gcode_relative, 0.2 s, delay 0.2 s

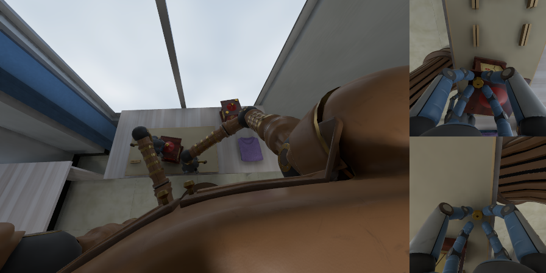R 364 -11 779, 0 0 -100, -44 90 0, 37, tips 0 -28 178, 29 0 179, -1 28 179, -28 1 179. L 506 174 940, 0 0 -100, 90 44 0, 33, tips 0 25 178, 25 0 178, -1 -27 178, -28 0 178. Camera 94 -21 1848, 41 -15 -90, -35 -94 0

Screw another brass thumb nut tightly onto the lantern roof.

T1 G91 G1 X0.0 Y0.0 Z0.0 A0.0 B0.0 C0.0 S37.3
T2 G91 G1 X-1.2 Y-0.1 Z0.3 A-0.2 B0.1 C16.1 S35.1
T2 M100 (thumb) 0.0 1.7 1.1
T2 M100 (index) 0.2 0.0 1.0
T2 M100 (middle) 0.0 0.4 1.0
T2 M100 (ring) -0.7 -0.5 1.0
